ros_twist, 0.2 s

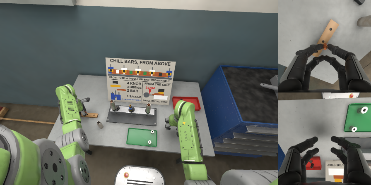R 405 -180 878, 8 -3 -100, 0 100 -3, 34, tips 18 -25 146, 18 25 146, -18 25 147, -18 -25 147. L 464 435 828, 0 0 -100, -87 -49 0, 9, tips 19 14 146, 18 -11 147, -18 -6 145, -18 6 145. Base. Head 5 55. Camera 104 7 1643, 57 5 -82, 9 -100 0

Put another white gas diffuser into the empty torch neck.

right_twist: {linear: {x: -0.106, y: 0.161, z: -0.017}, angular: {x: 0.01, y: 0.05, z: -0.01}}
right_gripper: {position: 0.034}
right_thumb: {thumb_x: 0.000, thumb_y: 0.000, thumb_z: 0.000}
right_index: {index_x: 0.000, index_y: 0.000, index_z: 0.000}
right_middle: {middle_x: 0.000, middle_y: 0.000, middle_z: 0.000}
right_ring: {ring_x: 0.000, ring_y: 0.000, ring_z: 0.000}
left_twist: {linear: {x: 0.000, y: 0.000, z: 0.000}, angular: {x: 0.00, y: 0.00, z: 0.00}}
left_gripper: {position: 0.000}
left_thumb: {thumb_x: 0.000, thumb_y: 0.000, thumb_z: 0.000}
left_index: {index_x: 0.000, index_y: 0.000, index_z: 0.000}
left_middle: {middle_x: 0.000, middle_y: 0.000, middle_z: 0.000}
left_ring: {ring_x: 0.000, ring_y: 0.000, ring_z: 0.000}
cmd_vel: {linear: {x: 0.000, y: 0.000}, angular: {z: 0.00}}
head: {pan: 0.00, tilt: 0.00}
